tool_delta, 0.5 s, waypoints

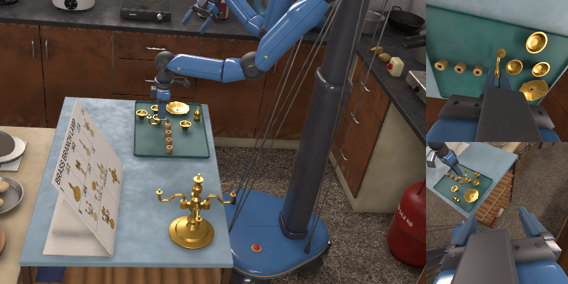R 15 862 2132, -50 67 -55, -74 0 67, 94. L -76 1053 1694, 0 100 0, -11 0 99, 13. Base. Camera 1126, 7 56 82, 99 -12 0

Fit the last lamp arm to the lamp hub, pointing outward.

R500500500 L499500531 B500500500
